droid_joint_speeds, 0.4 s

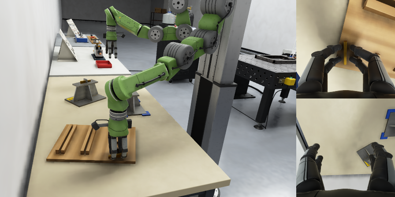R joints 28 -18 88 45 116 153 -2, 444 -390 236, 0 0 -100, 0 100 0, 126, tips 18 -74 147, 18 74 147, -18 74 147, -18 -74 147. L joints 26 21 40 19 151 96 -145, 549 421 31, 0 0 -100, -1 -100 0, 18, tips 18 17 147, 18 -17 146, -18 -18 146, -18 18 146. Torso joints 815. Base. Camera 692 1121 539, -31 -88 -37, -95 30 8

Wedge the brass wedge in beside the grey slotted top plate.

[0.00, 0.02, -0.01, -0.01, 0.00, 0.00, 0.01, 0.00, 0.000, 0.000, 0.000, 0.000, 0.000, 0.000, 0.000, 0.000, 0.000, 0.000, 0.000, 0.000, 0.08, -0.49, 0.40, 0.20, -0.06, 0.14, -0.12, 0.85, 0.000, 0.000, 0.000, 0.000, 0.000, 0.000, 0.000, 0.000, 0.000, 0.000, 0.000, 0.000, 0.000, 0.000, 0.000, 0.000]
